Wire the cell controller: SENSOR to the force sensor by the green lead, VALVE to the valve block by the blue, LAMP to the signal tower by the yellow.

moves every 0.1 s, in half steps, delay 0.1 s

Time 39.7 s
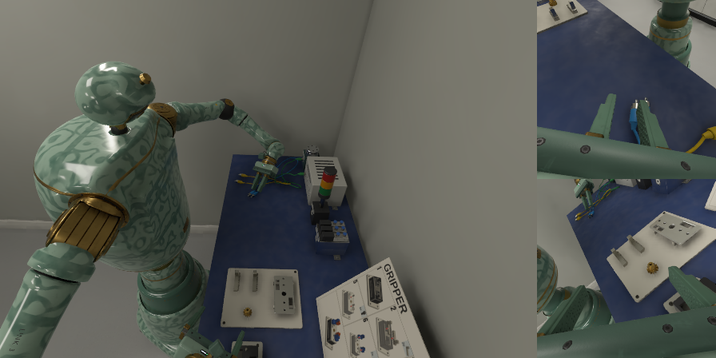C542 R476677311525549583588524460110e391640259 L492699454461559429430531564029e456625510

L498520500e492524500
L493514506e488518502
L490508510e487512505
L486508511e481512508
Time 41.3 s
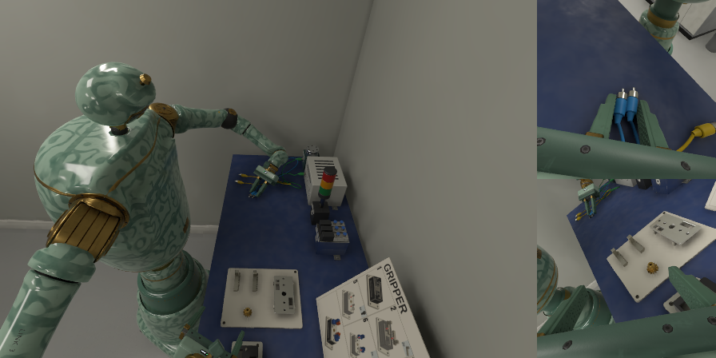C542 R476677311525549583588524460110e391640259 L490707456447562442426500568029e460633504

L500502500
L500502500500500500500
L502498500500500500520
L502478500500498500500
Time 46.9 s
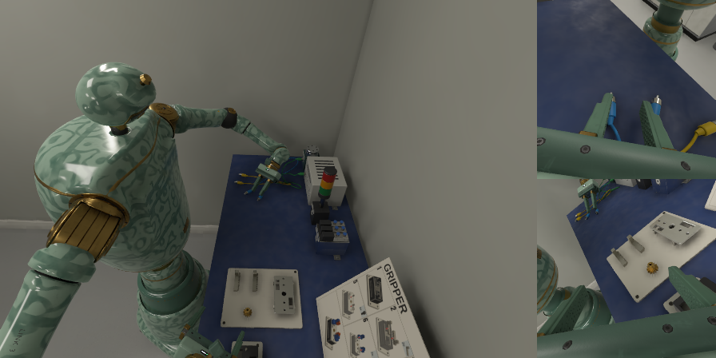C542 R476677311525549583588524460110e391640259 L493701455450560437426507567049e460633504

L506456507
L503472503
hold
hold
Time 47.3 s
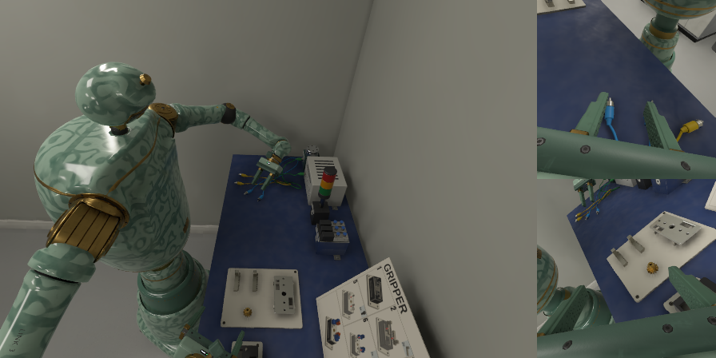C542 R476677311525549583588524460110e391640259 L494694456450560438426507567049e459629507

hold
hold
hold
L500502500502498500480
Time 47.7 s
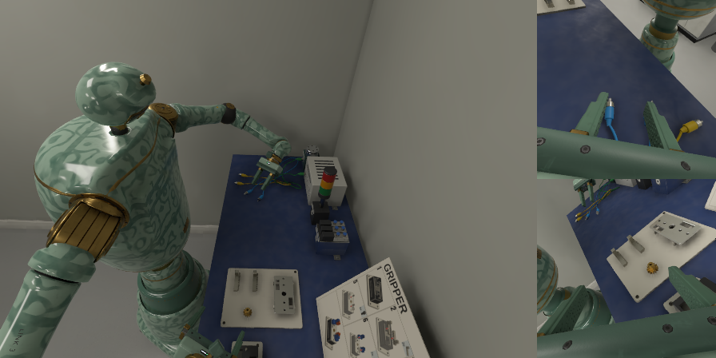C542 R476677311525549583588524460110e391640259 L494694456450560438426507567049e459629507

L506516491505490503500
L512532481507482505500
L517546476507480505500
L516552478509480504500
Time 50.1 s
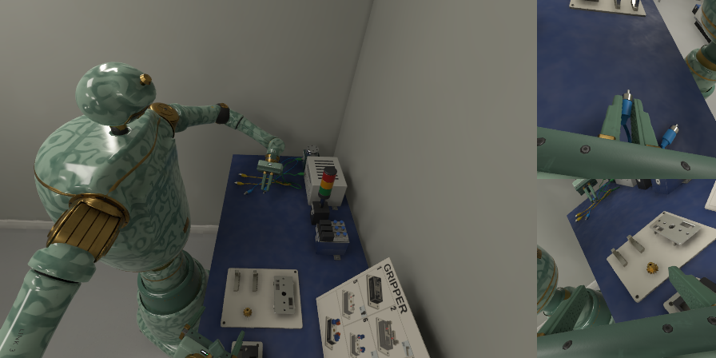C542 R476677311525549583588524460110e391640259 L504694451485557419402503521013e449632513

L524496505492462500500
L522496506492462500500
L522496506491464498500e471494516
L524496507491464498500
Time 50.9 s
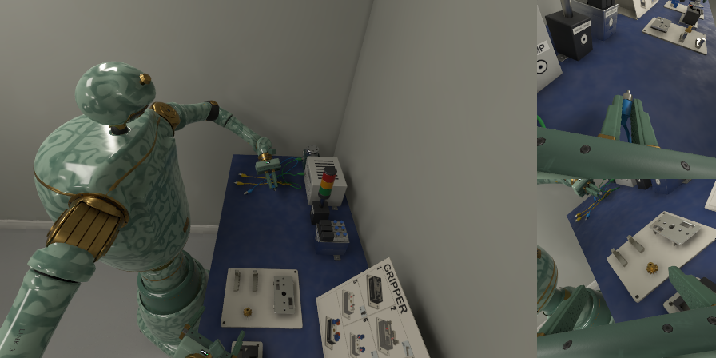C542 R476677311525549583588524460110e391640259 L514693453532547418406504466013e436632519

L522496510491464498500
L522496510491464498500
L522496510494464499500
L522496510494464499500
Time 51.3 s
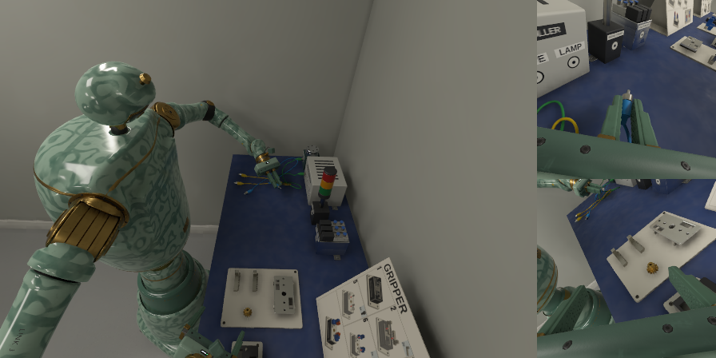C542 R476677311525549583588524460110e391640259 L519692456553543427419502442013e432633520

L525496513497462503500
L528498515501464506500
L530498516504464509500
L530498516504464511500
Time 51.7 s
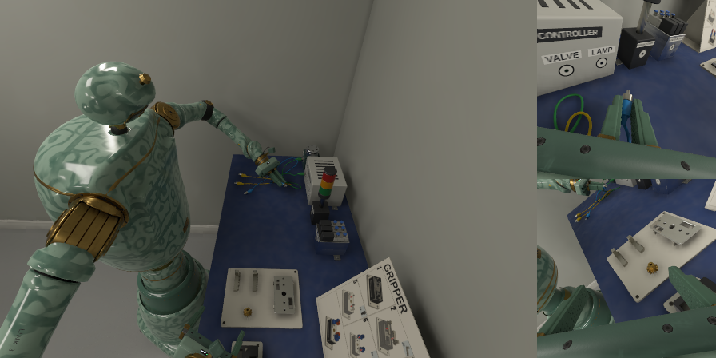C542 R476677311525549583588524460110e391640259 L525692458569545444437499422013e432631521

L530498518506464511500
L529500520506466511500e536470494
L529500520506466511500e533480491
L528500519507466513500e536486486
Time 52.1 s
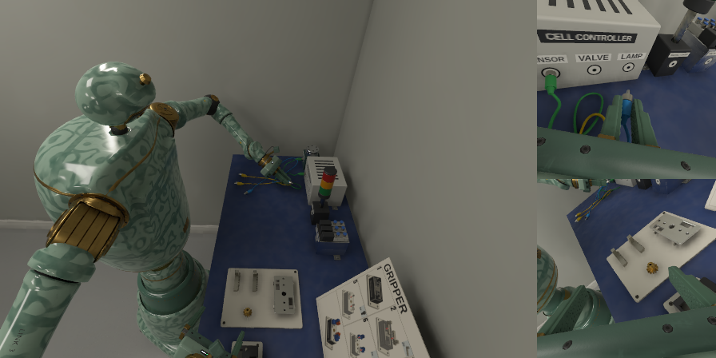C542 R476677311525549583588524460110e391640259 L532692463577553465460498408013e440625520

L528498519507464513500
L526502517507464513500
L528512515506466511500
L529522512504470507500
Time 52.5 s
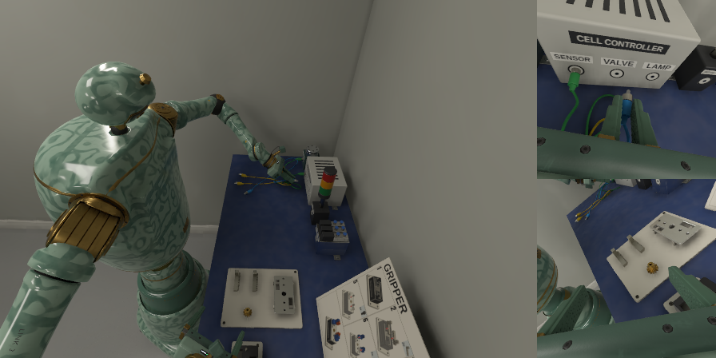C542 R476677311525549583588524460110e391640259 L537692466578561485482499402013e446623517

L524528509503476503500
L515526505502484502500
L507516503500492500500
L502504500
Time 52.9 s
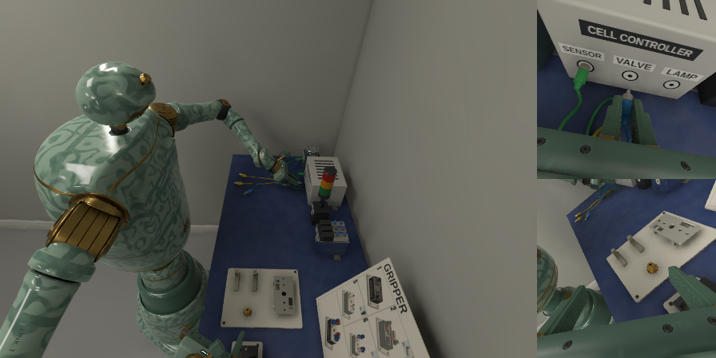C542 R476677311525549583588524460110e391640259 L542698468577563498497501400013e452628512

hold
hold
hold
hold
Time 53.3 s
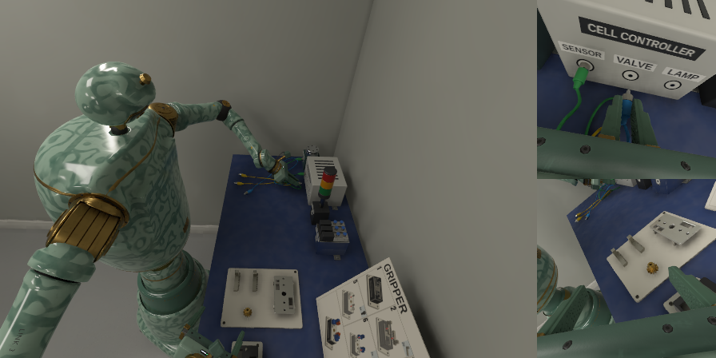C542 R476677311525549583588524460110e391640259 L542698468577563498497501400013e453628512

L515498501502500498500
L527498502
L531498500500500498500
L527498500
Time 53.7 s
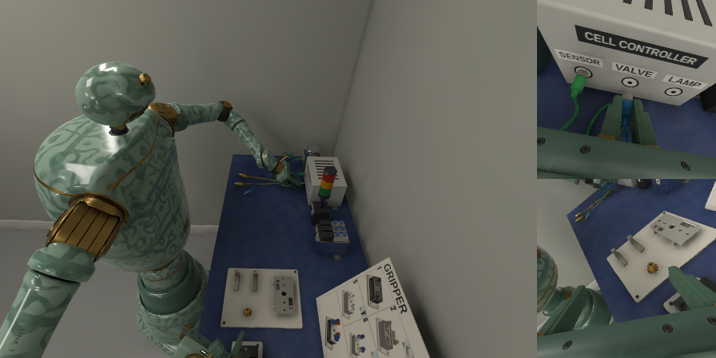C542 R476677311525549583588524460110e391640259 L546698468578562499497501400013e455628510

L524496499
L522498499
L523500501
L525500501
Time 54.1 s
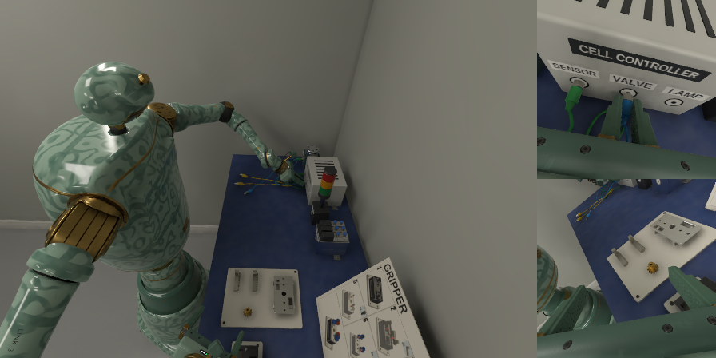C542 R476677311525549583588524460110e391640259 L549698468578563498497501400013e457628508

hold
L516500501
hold
hold
L506500501
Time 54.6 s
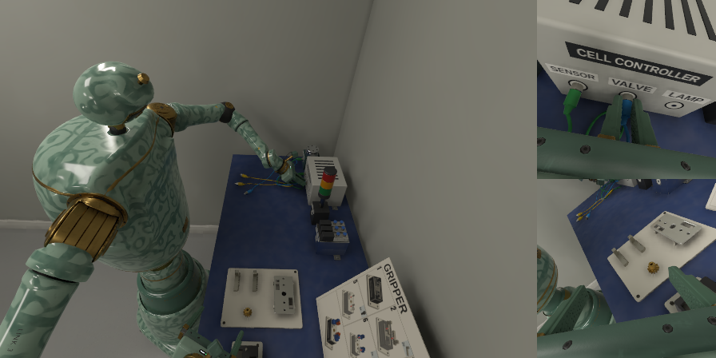C542 R476677311525549583588524460110e391640259 L550698468578563499498501400013e458628508

L498498502
L496498501
hold
hold
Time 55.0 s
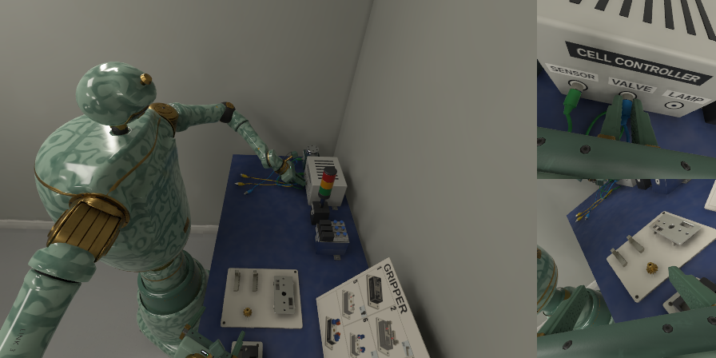C542 R476677311525549583588524460110e391640259 L550698468578562499497501400013e457628508

hold
hold
L498498500500500500517
hold
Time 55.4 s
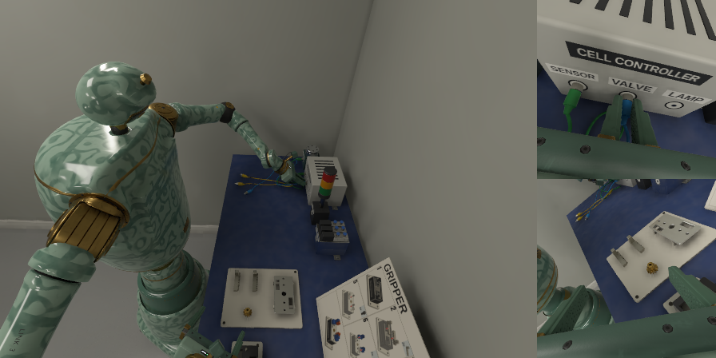C542 R476677311525549583588524460110e391640259 L550698468578562499497501400013e457628508

hold
L498500500
L496498501500500500519
L486486501
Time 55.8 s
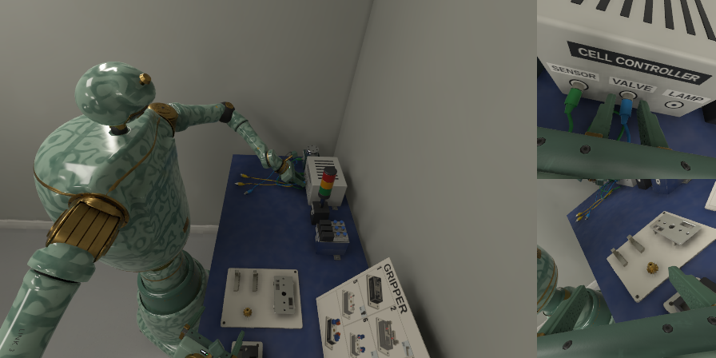C542 R476677311525549583588524460110e391640259 L550698468578562499498501400045e457628509

L473472500500502498500
L459466498500508498500
L452466496499516496500
L454478493497528495500
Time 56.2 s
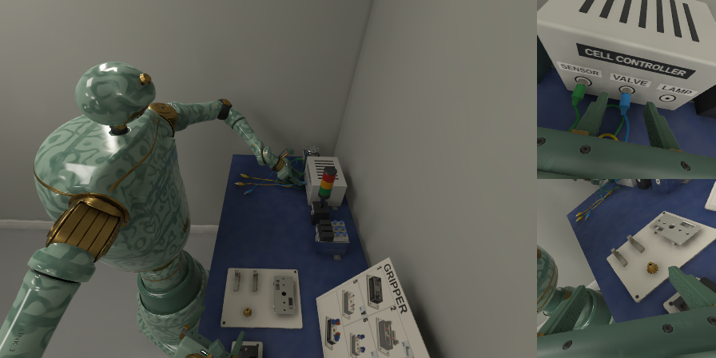C542 R476677311525549583588524460110e391640259 L543692468579561495494501400049e450625514

L459492490497536495500
L461498490496538493500
L459498490496538493500
L459498490496538493500
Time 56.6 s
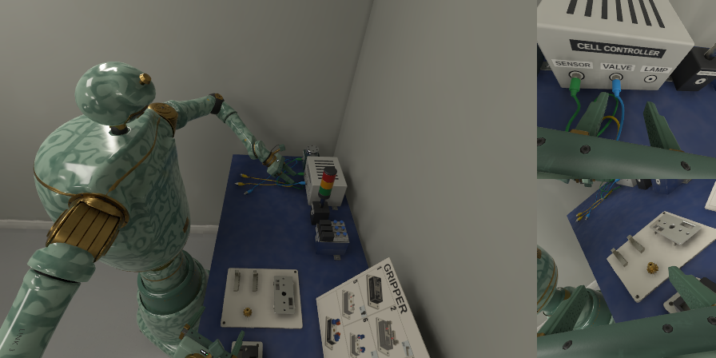C542 R476677311525549583588524460110e391640259 L535690466578558477472500404049e443623519

L459500490496538493500
L458500493496540493500
L458500493496540493500
L458498493494538493500
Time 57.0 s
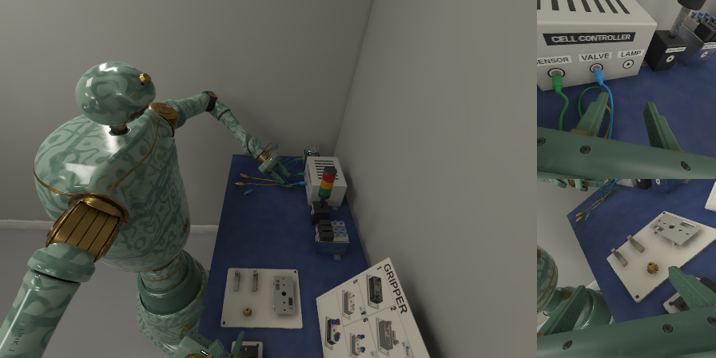C542 R476677311525549583588524460110e391640259 L527690464572553454447500415049e435622522

L460498492497538495500
L461498492499538496500
L466500493500538498500
L470502494502538500500
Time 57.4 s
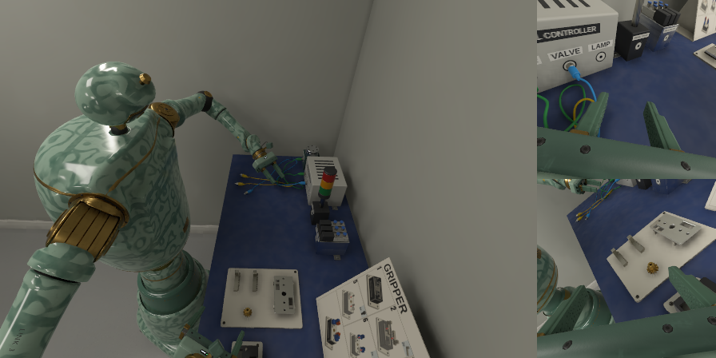C542 R476677311525549583588524460110e391640259 L517689462556548433423501436049e431623524

L472500496504540499500
L472500496504538501500
L472500496504538501500
L472500496506538501500
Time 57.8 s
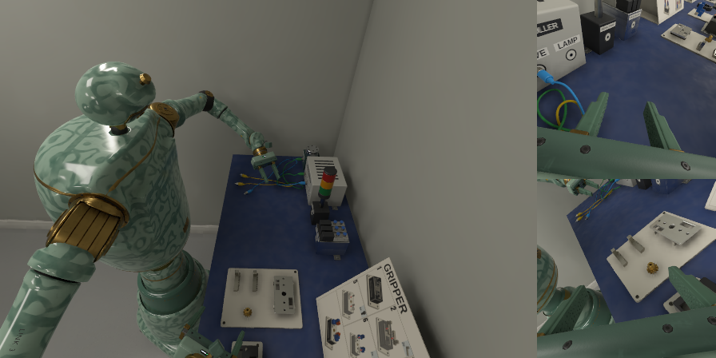C542 R476677311525549583588524460110e391640259 L511690461535550421408503461049e434622523

L471502496506538501500
L471502496504538501500
L471502498504538501500
L471500498504540499500
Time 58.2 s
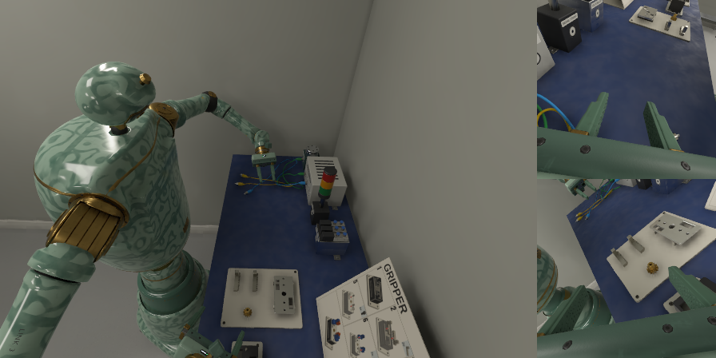C542 R476677311525549583588524460110e391640259 L504690460512553416401503488049e438623521

L471500498506540499500
L471500498506538501500
L471500500504538501500
L472500502504538501500
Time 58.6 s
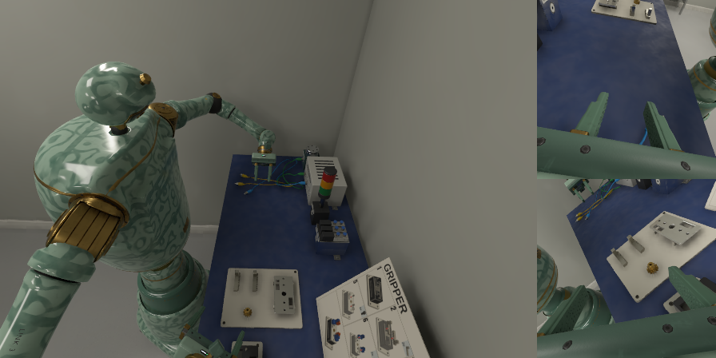C542 R476677311525549583588524460110e391640259 L498690460488556418402503517049e444623518

L472500502506538501500
L471500500506538501500
L473500500506540501500
L474502501504540499500
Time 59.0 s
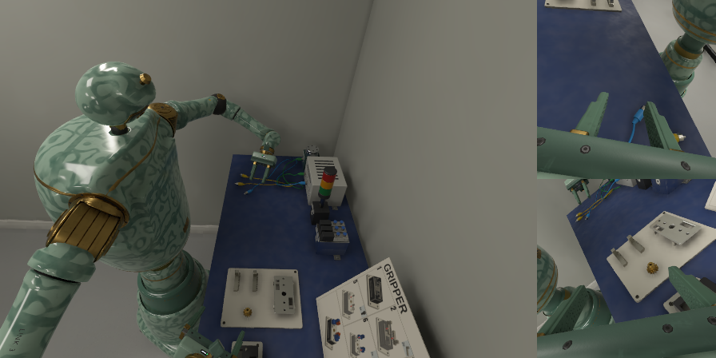C542 R476677311525549583588524460110e391640259 L492690461465559427410502544049e450623515

L472504504504538499500
L474512503504538501500e530492479
L476522503504536501500
L484530499504528501500
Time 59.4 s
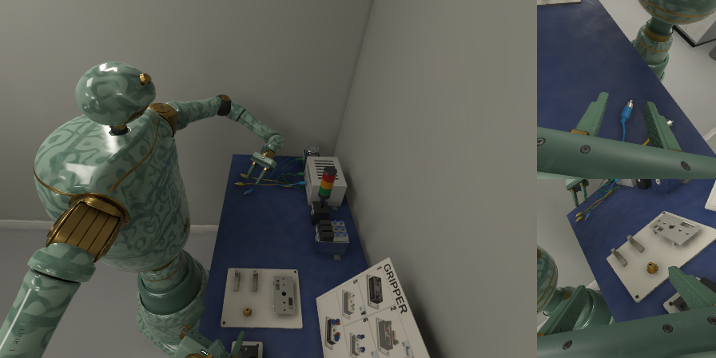C542 R476677311525549583588524460110e391641259 L486692462446561442427500568049e456622511

L489532498502518500500
L494520499500510500500
hold
hold
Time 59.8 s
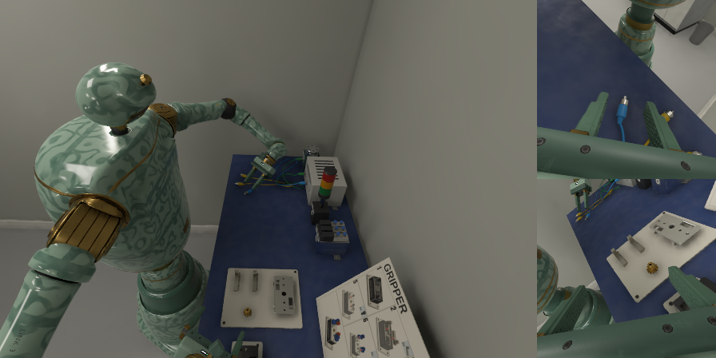C542 R476677311525549583588524460110e391640259 L484697461439561449435500576049e459624508

L500500500
L500502500500500500480
L497514497500502500500
L493528495500504500500
L492538493500504498500
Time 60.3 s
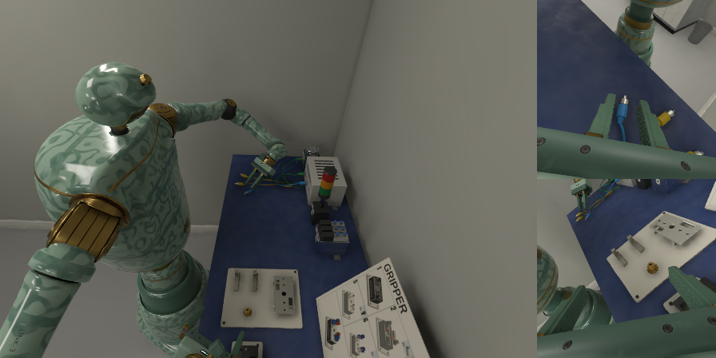C542 R476677311525549583588524460110e391641259 L484700461439561450436499577029e460626507

L494540493
L495530497500502500500
L498518498
L500508500
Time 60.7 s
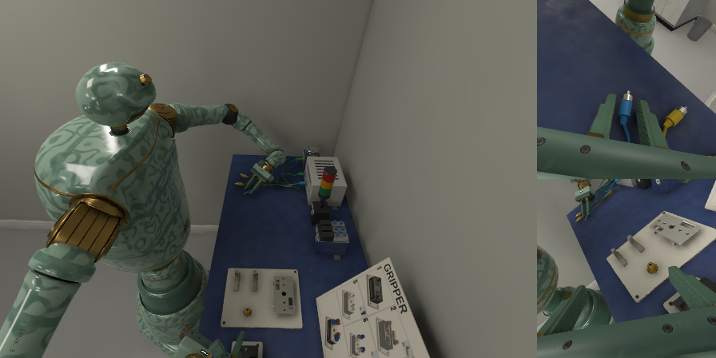C542 R476677311525549583588524460110e391640259 L483707460438561451438500578029e461629504

hold
hold
L500506500502500500471
hold
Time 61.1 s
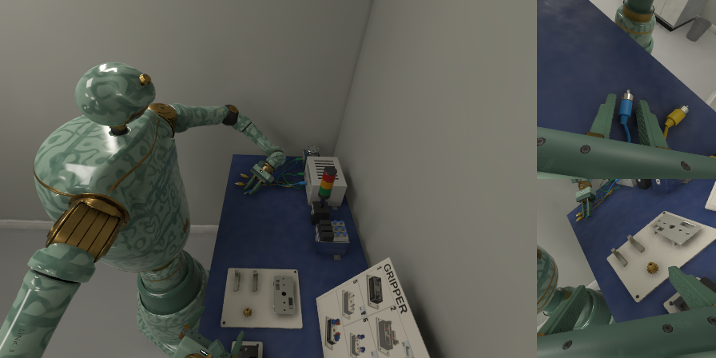C542 R476677311525549583588524460110e391640259 L483707460438561451438500578029e461629504

hold
hold
L497502503
L497486503
L496466501502498500500
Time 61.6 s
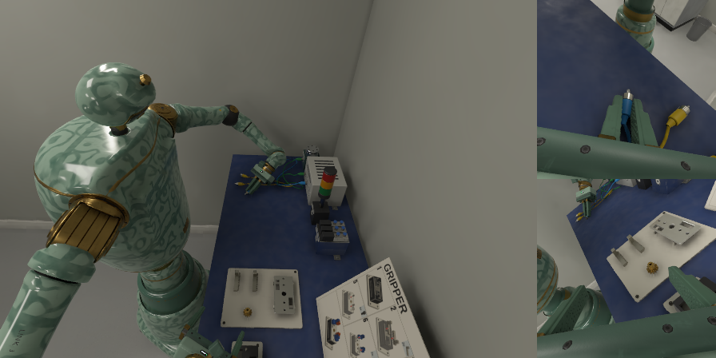C542 R476677311525549583588524460110e391641259 L483707460438561451438500578013e461629505

L503446493500494500500
L509440484498488500500
L519456472494478501500
L524478460494470501500
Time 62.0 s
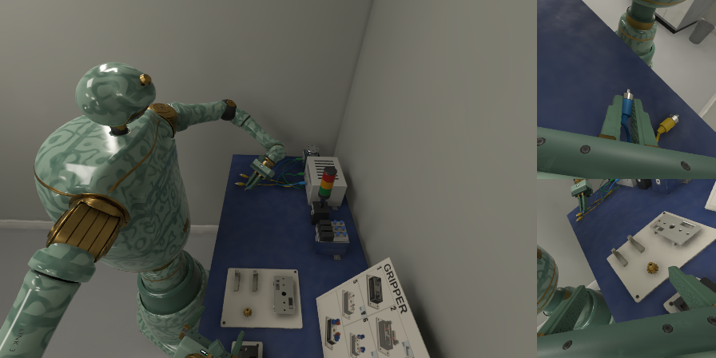C542 R476677311525549583588524460110e391640259 L484696457442562447433500574013e458624509

L525492456494464501500
L527496455494462501500
L529496455492462502500
L531496455492462502500e487508507
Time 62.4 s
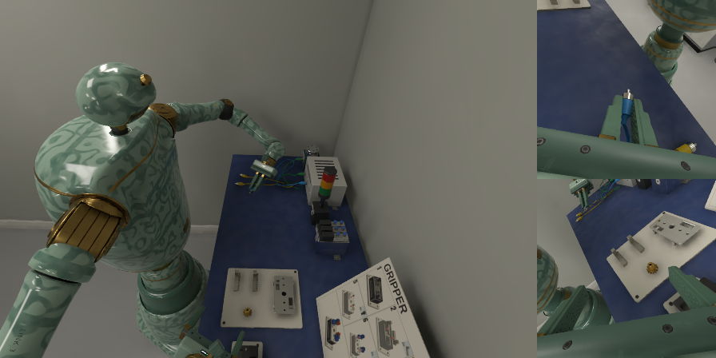C542 R476677311525549583588524460110e391641259 L490694448457558431416502554013e455627510

L532498456494462501500
L530498457494462501500
L530496457494462501500
L532496456494462499500
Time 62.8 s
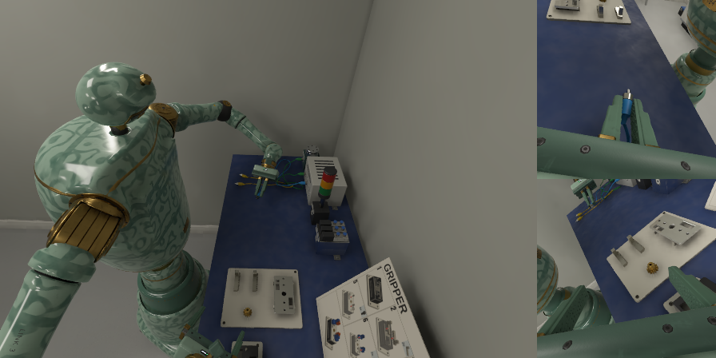C542 R476677311525549583588524460110e391640259 L496694440474555421405502533013e453628511

L532496458492462500500
L530496459492460502500
L530496459494460501500
L533498460494462501500
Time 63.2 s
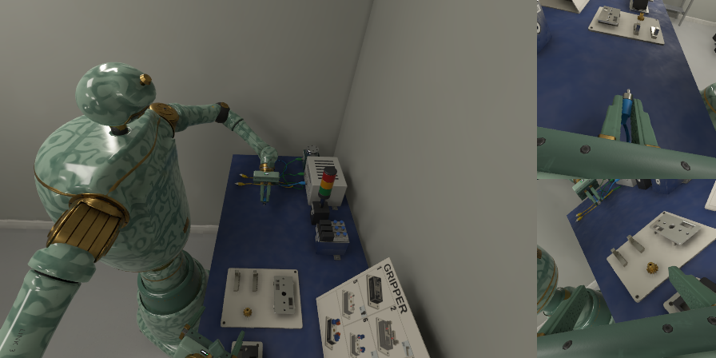C542 R476677311525549583588524460110e391640259 L503693430497551414400502505013e451631512

L533498460494462501500
L531498461496462501500
L531498461498462500500
L531498461500462502500
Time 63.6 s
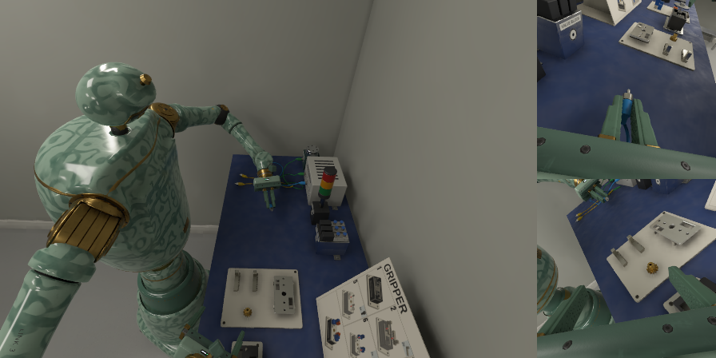C542 R476677311525549583588524460110e391640259 L511693421523548415404500474013e451633511

L531498461503462503500
L531496461503462503500
L531496463503462503500e575434449
L532498467505462503500e569446440
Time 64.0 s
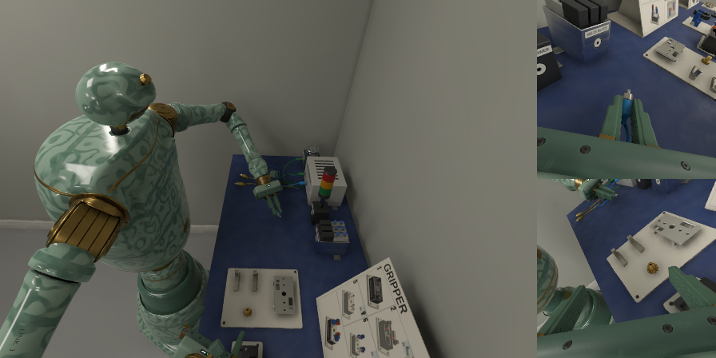C542 R476677311525549583588524460110e391640259 L518692412544549425415498448013e464623504

L528502468505462505500e564458433
L528500468505462505500e555474431
L527500466505462503500
L527500466505462505500
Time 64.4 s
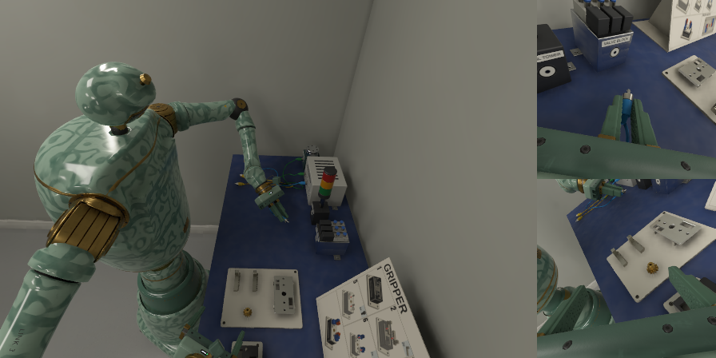C542 R476677311525549583588524460110e391640259 L524692405561553442432497426013e475617490

L527500466505462505500
L527500466505462505500
L525500464505464505500
L523498464505464505500
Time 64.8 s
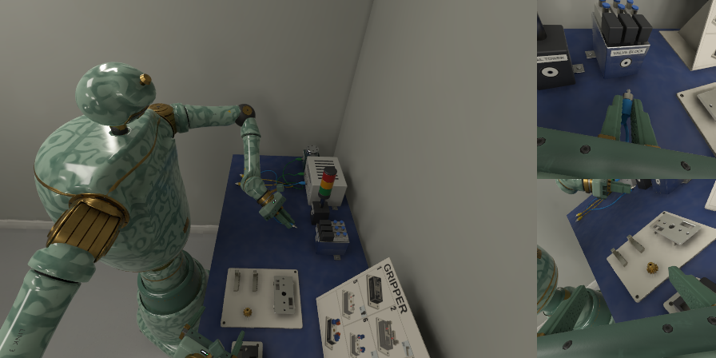C542 R476677311525549583588524460110e391640259 L530692398573557462456498410013e482618475

L523498464503462503500
L524502466503462503500
L525512472503464503500
L524522479503468503500
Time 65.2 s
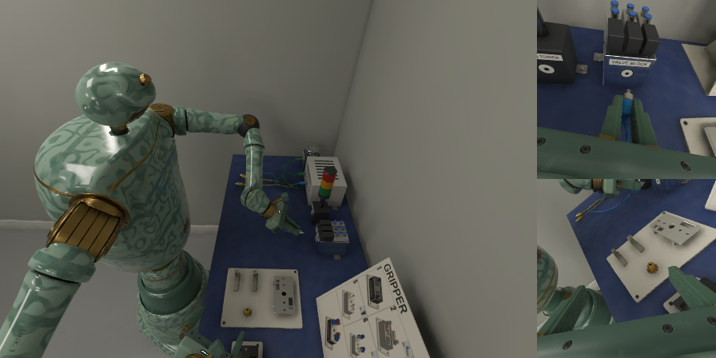C542 R476677311525549583588524460110e391640259 L535692392578560482478499402013e485621464

L520528490500476502500
L514528497500484502500e497520466
L506518501e498508482
hold
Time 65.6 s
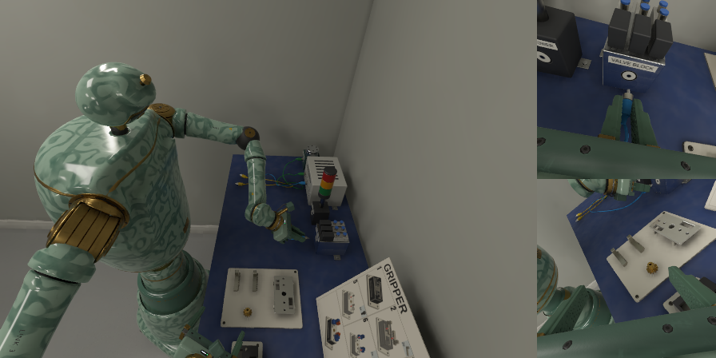C542 R476677311525549583588524460110e391640259 L540698389579562499498501400013e485627452

hold
hold
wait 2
L502498502
L513496501
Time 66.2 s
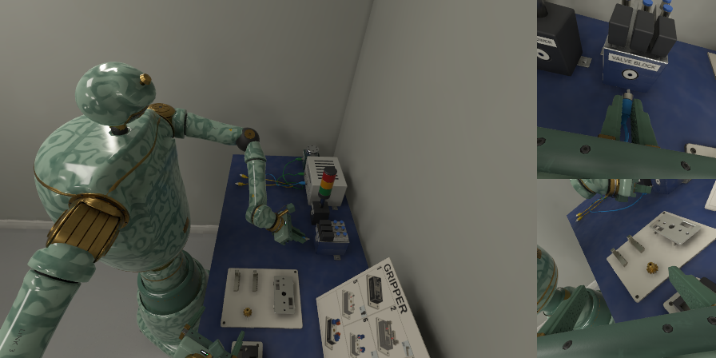C542 R476677311525549583588524460110e391640259 L540698389579562498498501400013e485627452

L525496503
L529496502
L529496500
L524498499
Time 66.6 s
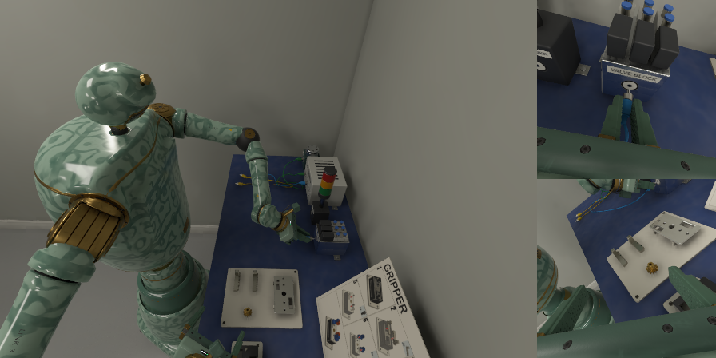C542 R476677311525549583588524460110e391640259 L546698390579562499498501400013e485627451

L522498499
L522498499500500500500
L525498501
L522498499
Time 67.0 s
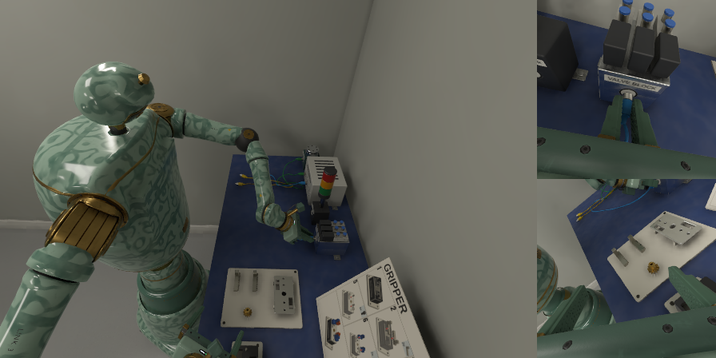C542 R476677311525549583588524460110e391640259 L549698389577563499498501400013e485627449

L516498501
hold
hold
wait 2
L506498501
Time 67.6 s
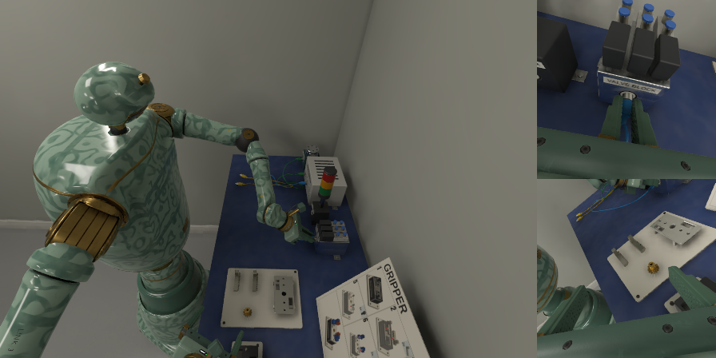C542 R476677311525549583588524460110e391640259 L549698389577563499498501400013e485627449

L498498500
L496498501
hold
hold
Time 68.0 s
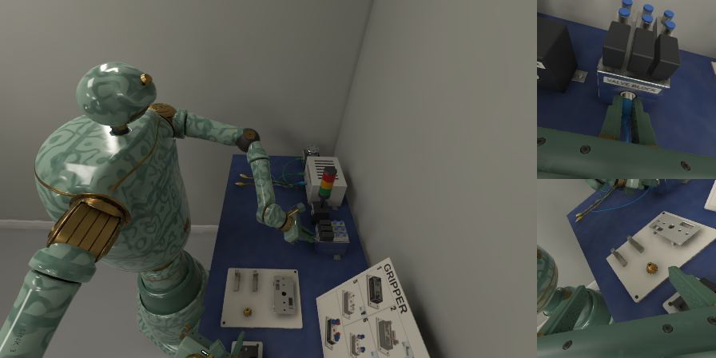C542 R476677311525549583588524460110e391640259 L549698389578562499498501400013e485627450

hold
L498498500500500500517
hold
hold
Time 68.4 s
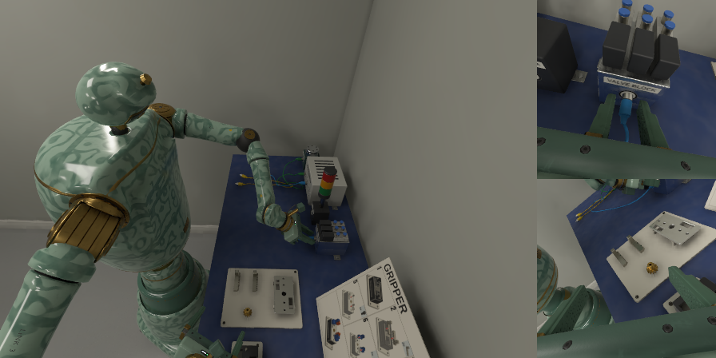C542 R476677311525549583588524460110e391640259 L549698390578562499498501400030e485627450

L498500500
L496498501500500500520
L486486501
L474472503
